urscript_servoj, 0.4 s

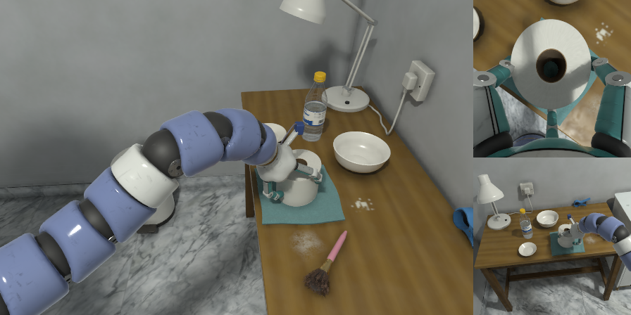R joints -16 17 -17 17 -22 -28 116, 835 331 784, 48 34 -81, 18 -94 -30, 100, tips 0 -65 147, 53 31 147, -41 23 147. Torso joints 432. Camera 691 -216 1320, 2 76 -64, 100 -5 -3
servoj([-0.2830, 0.2900, -0.3027, 0.2968, -0.3876, -0.4929, 2.0181])
rq_move(76)
set_thumb([0.000, -0.065, 0.147])
set_index([0.053, 0.031, 0.147])
set_middle([-0.041, 0.023, 0.147])
set_torso([0.432])

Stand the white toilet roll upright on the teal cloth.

servoj([-0.2831, 0.2891, -0.3026, 0.2970, -0.3875, -0.4924, 2.0180])
rq_move(71)
set_thumb([0.000, -0.067, 0.147])
set_index([0.055, 0.032, 0.147])
set_middle([-0.043, 0.025, 0.147])
